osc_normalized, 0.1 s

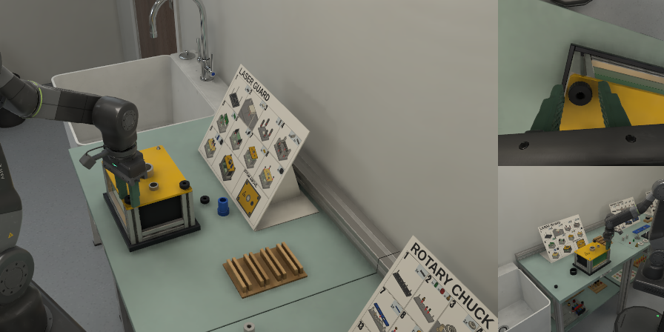R 409 19 1029, 0 0 -100, 1 100 0, 38. Base. Camera -224 -1004 1923, 59 58 -57, 69 -72 -1

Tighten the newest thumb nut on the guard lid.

[0.002, 0.000, 0.002, 0.000, 0.001, 0.005, 1.00, 0.000, 0.000, 0.000]
